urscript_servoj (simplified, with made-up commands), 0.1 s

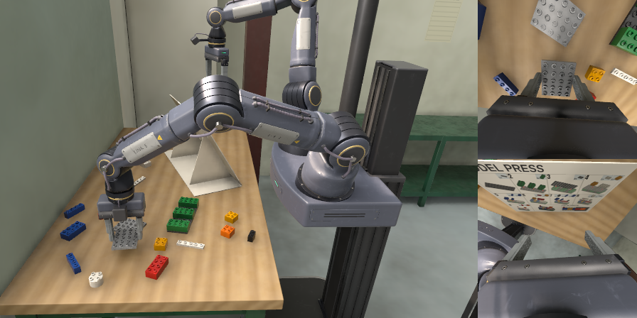R joints -37 1 -51 99 -19 76 -38, 367 -367 1161, 0 0 -100, 48 -88 1, 110. L joints 9 67 14 64 -41 56 -63, 609 199 853, 0 0 -100, -100 -9 0, 63. Torso joints 591. Base. Camera 377 935 1439, -8 -90 -43, -100 7 4
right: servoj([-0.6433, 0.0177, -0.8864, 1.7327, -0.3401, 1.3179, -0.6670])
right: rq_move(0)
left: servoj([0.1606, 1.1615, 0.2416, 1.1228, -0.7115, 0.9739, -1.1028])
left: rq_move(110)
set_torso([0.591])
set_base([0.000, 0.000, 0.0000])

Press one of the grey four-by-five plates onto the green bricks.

left: servoj([0.1221, 1.0843, 0.2378, 1.2945, -0.7327, 0.9180, -1.0572])
left: rq_move(133)
set_base([0.000, 0.000, 0.0005])
